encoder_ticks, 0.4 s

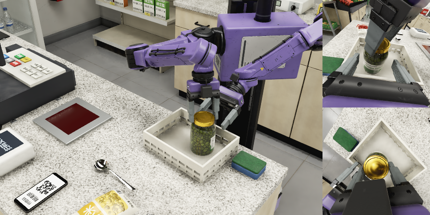R joints 85 70 117 114 46 123 172, 488 -307 141, 24 3 -97, 12 -99 0, 70. L joints 127 -14 60 98 19 43 109, 458 -272 108, 62 -68 -40, -74 -67 0, 94. Torso joints 655. Camera 1414 -503 815, -82 5 -56, 7 100 -1
3014,2846,3375,3341,2571,3451,4009,70,3497,1887,2736,3159,2264,2537,3294,94,655

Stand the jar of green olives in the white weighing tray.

3012,2848,3375,3342,2573,3448,4010,84,3483,1874,2731,3134,2263,2531,3291,94,655
